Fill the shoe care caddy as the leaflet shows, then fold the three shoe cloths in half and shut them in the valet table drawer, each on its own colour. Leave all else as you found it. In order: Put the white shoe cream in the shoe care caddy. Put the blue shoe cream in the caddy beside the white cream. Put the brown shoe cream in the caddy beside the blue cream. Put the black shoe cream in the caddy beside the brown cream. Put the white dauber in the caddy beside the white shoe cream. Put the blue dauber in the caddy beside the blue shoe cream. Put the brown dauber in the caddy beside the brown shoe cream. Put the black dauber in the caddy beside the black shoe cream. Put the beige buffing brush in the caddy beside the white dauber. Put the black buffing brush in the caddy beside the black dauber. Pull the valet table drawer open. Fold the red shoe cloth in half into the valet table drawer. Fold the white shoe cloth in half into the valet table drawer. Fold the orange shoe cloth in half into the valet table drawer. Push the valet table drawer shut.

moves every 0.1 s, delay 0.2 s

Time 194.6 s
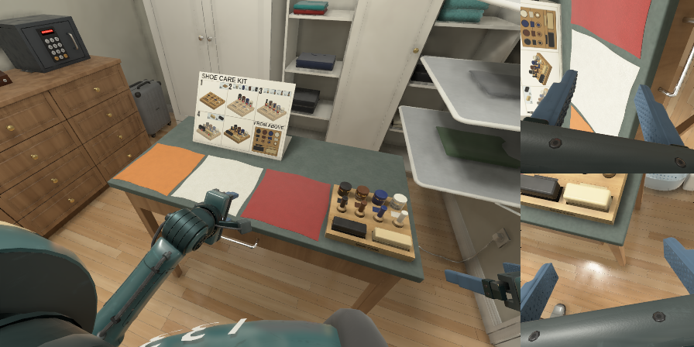C542 R601602301493579561599500512110e629540198 L478616350524562575472578444061e420609255 E520542

L497503496496498498500
L499501499
L500500500500500500500
hold
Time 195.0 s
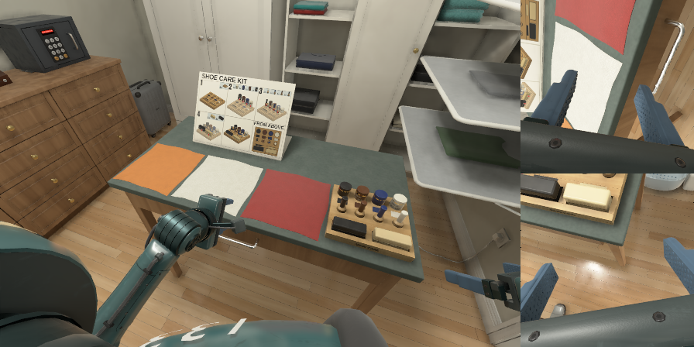C542 R601602301493579561599500512110e629540198 L476618347524567570478575437061e421609252 E520542

hold
L499508500500500500497
L498518499500500500493
L498529497
L498537496500500500496
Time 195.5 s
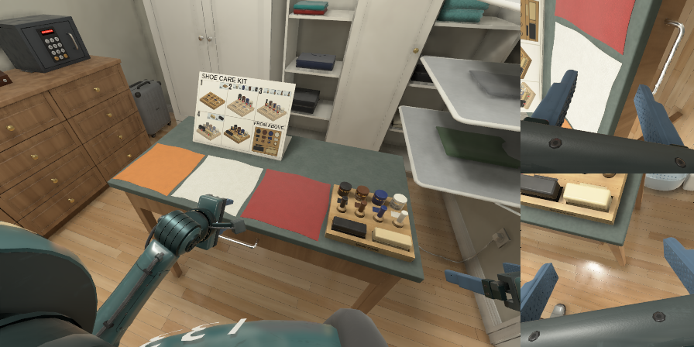C542 R601602301493579561599500512110e629540198 L475620347525567570478575437057e420609251 E520542

L498542496
L498545495501500500496e503499483
L498543495e506500486
L499537496e505500492
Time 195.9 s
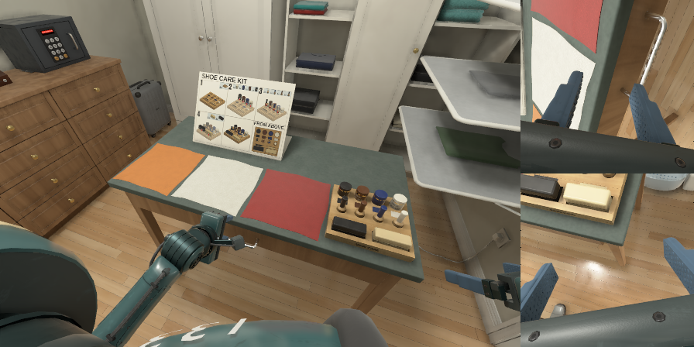C542 R601602301493579561599500512110e629540198 L474635346525567570478575437050e419608245 E520542

L498528497e504500496
L498518498
L499509499
L500503499500500500503
